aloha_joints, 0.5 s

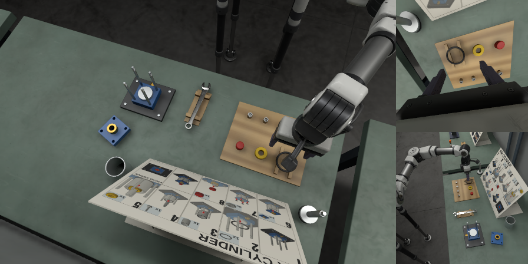R joints -71 99 85 92 81 94 -19, 735 228 105, 1 0 -100, -3 -100 0, 80. Torso joints 605. Base. Camera 970 97 747, -29 -16 -94, -35 94 -5
[-1.247, 1.732, 1.491, 1.602, 1.406, 1.634, -0.336, 0.73, 0.605, 0.000, 0.000, 0.000]

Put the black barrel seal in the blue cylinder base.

[-1.230, 1.710, 1.525, 1.536, 1.434, 1.617, -0.325, 0.73, 0.605, 0.000, 0.000, 0.000]
